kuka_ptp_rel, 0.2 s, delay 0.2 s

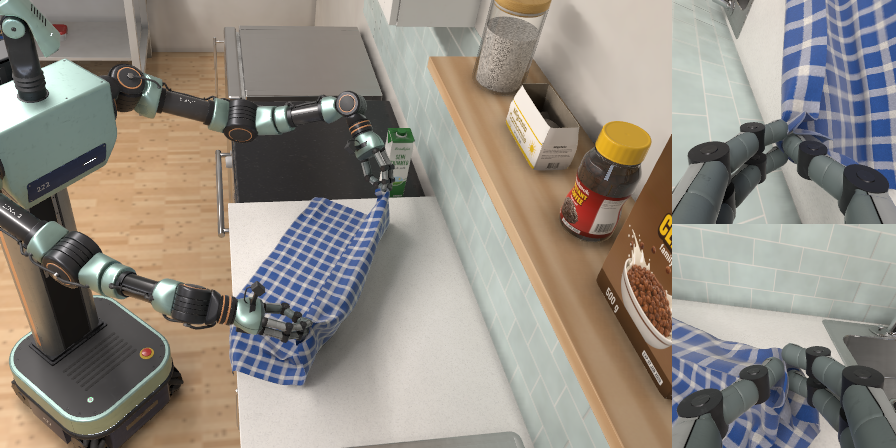R joints 62 -12 41 42 -41 29, 850 23 1083, 75 61 -26, 66 -72 21, 0, tips 0 -8 146, 12 7 147, -12 7 148. L joints 57 42 53 64 -75 -28, 729 521 1084, 76 -32 -57, -62 -7 -78, 0, tips 0 8 147, 12 -5 147, -12 -4 148. Torso joints 672. Camera 1348 -701 2194, -38 62 -68, 80 59 9

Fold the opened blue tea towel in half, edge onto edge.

R: PTP_REL {A1 -3.84, A2 0.79, A3 5.39, A4 0.96, A5 -5.20, A6 -1.26}
L: PTP_REL {A1 -1.01, A2 0.58, A3 0.07, A4 0.27, A5 -4.39, A6 -3.87}
